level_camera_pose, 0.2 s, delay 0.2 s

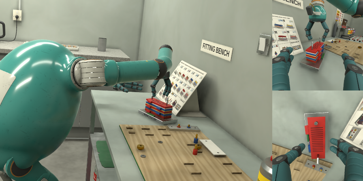R 180 445 1793, 0 100 0, 79 0 61, 66, tips 0 -42 146, 12 41 146, -12 41 146. L 33 454 1878, 84 9 -54, -54 0 -84, 126, tips 0 75 145, 12 -74 147, -12 -74 147. Base. Camera 583, 3 24 97, 99 -11 0
R545611698500600500579500561066t500500500i500500500m500500500 L508613719584509446446500416126t500500500i500500500m500500500 B500500500

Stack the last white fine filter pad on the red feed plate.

R550606690500600500582500558069t500499500i500501500m500501500
